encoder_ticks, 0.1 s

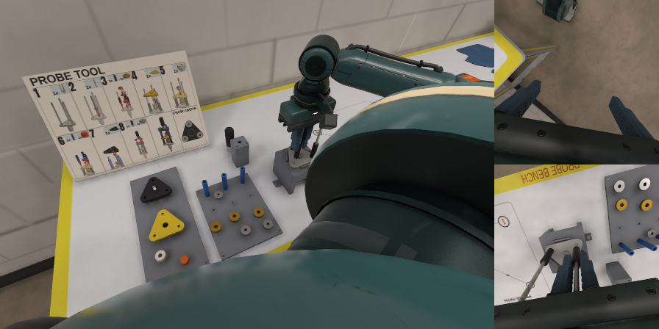R joints -46 73 48 126 80 -97 42, 286 -433 967, 0 0 -100, 33 94 0, 13. L joints 90 96 -97 136 -95 85 -123, 278 360 967, 0 -1 -100, -29 96 0, 110. Torso joints 430. Base. Head -45 49. Camera 85 -55 1355, 47 -47 -75, -70 -71 0
1519,2876,2595,3482,2964,943,2528,13,3073,3141,944,3597,969,3015,649,110,430,0,0,2048,1539,2601

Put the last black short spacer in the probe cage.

1509,2880,2602,3479,2965,950,2528,0,3073,3141,944,3597,970,3015,649,110,429,0,0,2048,1539,2601
